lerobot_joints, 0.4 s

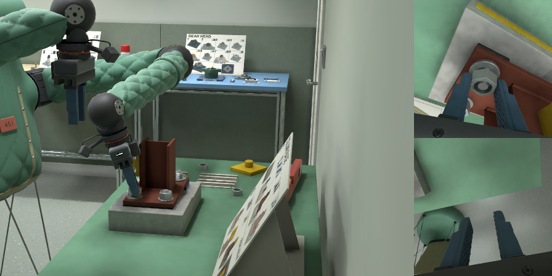R joints 125 71 -99 103 -73 111 26, 658 -520 335, 0 0 -100, 14 -99 0, 28. L joints 104 1 -96 97 -94 91 -60, 668 -259 103, 29 12 -95, -41 91 -1, 30. Torso joints 551. Camera 1267 -1611 602, -28 93 -24, 96 29 2
{"right_j1.pos": 125.4, "right_j2.pos": 71.0, "right_j3.pos": -98.6, "right_j4.pos": 102.7, "right_j5.pos": -73.2, "right_j6.pos": 111.3, "right_j7.pos": 25.8, "right_grip.pos": 25, "left_j1.pos": 103.6, "left_j2.pos": 1.3, "left_j3.pos": -96.3, "left_j4.pos": 97.2, "left_j5.pos": -94.1, "left_j6.pos": 90.9, "left_j7.pos": -60.4, "left_grip.pos": 27, "t1.pos": 551.3}

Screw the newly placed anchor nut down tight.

{"right_j1.pos": 125.4, "right_j2.pos": 71.0, "right_j3.pos": -98.6, "right_j4.pos": 102.7, "right_j5.pos": -73.2, "right_j6.pos": 111.3, "right_j7.pos": 25.8, "right_grip.pos": 25, "left_j1.pos": 103.6, "left_j2.pos": 1.1, "left_j3.pos": -96.4, "left_j4.pos": 96.9, "left_j5.pos": -93.8, "left_j6.pos": 91.4, "left_j7.pos": -59.1, "left_grip.pos": 40, "t1.pos": 551.4}
